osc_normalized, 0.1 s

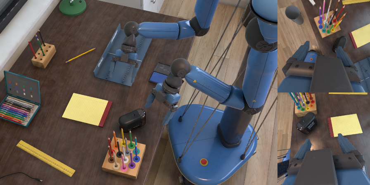R 503 -83 163, 34 61 -72, 90 -43 7, 94. L 395 182 237, 43 25 -87, 50 -86 0, 94. Base. Camera 564 850 1357, -8 -57 -82, -98 18 -2

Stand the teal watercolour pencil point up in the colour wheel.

done
